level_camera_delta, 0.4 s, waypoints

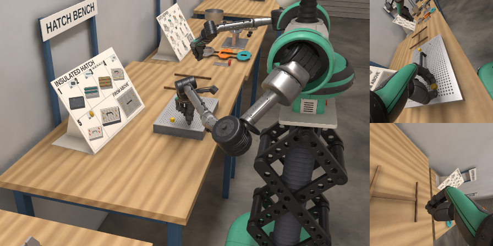R 85 694 1940, 23 93 30, -68 -7 73, 0, tips 15 48 122, 24 51 126, 5 46 123, -10 43 56, -22 42 51. L 28 769 1432, 1 100 0, -1 0 -100, 19, tips 15 -30 124, 24 -63 126, 6 -65 125, -10 -40 64, -21 -39 59. Base. Camera 831, 1 48 88, 100 -1 0

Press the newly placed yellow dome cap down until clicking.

R500500500500500500501t503524487i496484493m500490494r500500500l500500501 L501502500500500500500t500500500i500500500m500501500r500500501l501499500
